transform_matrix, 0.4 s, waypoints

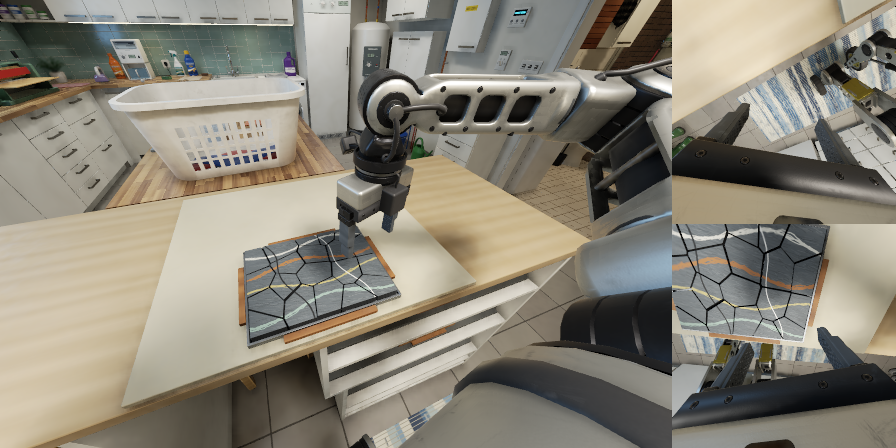R 334 -231 144, 0 0 -100, 18 -98 0, 89. L 289 340 115, 1 -1 -100, -77 -64 0, 92. Base. Head -29 40. Camera 114 -42 411, 67 -37 -64, -49 -87 0
right matrix: 0.984 0.176 0.001 0.334 0.176 -0.984 0.003 -0.231 0.002 -0.003 -1.000 0.144; gripper: 0.089
left matrix: 0.640 -0.769 0.007 0.289 -0.768 -0.640 -0.009 0.340 0.011 0.000 -1.000 0.115; gripper: 0.092
base: 0.000 0.000 0.000
head: -0.512 0.699

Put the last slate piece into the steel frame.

right matrix: 0.987 -0.158 -0.005 0.333 -0.158 -0.987 -0.002 -0.346 -0.005 0.003 -1.000 0.144
left matrix: 0.640 -0.769 0.007 0.289 -0.769 -0.640 -0.007 0.341 0.010 -0.001 -1.000 0.115
